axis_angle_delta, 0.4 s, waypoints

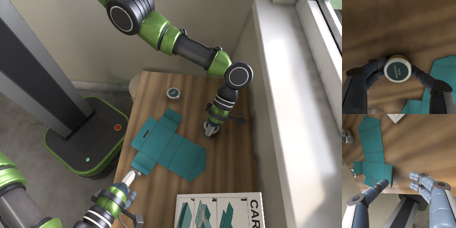R 603 -78 811, -9 51 -85, 14 -84 -52, 44, tips 0 -31 145, 12 30 146, -12 30 146. L 698 242 763, 0 0 -100, 10 -100 0, 46, tips 0 30 144, 12 -32 146, -12 -33 146. Base. Camera 734 -75 1380, -27 39 -88, 82 58 0

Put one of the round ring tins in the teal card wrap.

right position: 0.0 0.0 0.1; rotation: -0.62 -0.77 -0.17 0.4; gripper: 4.4; thumb: 0.0 0.0 0.0; index: 0.0 0.0 0.0; middle: 0.0 0.0 0.0
left position: -3.7 -5.1 7.0; rotation: 0.05 -0.37 0.93 0.2; gripper: 3.1; thumb: 0.0 -1.0 -0.2; index: 0.0 0.9 -0.2; middle: 0.0 1.0 -0.2
base: 0.0 0.0 0.0
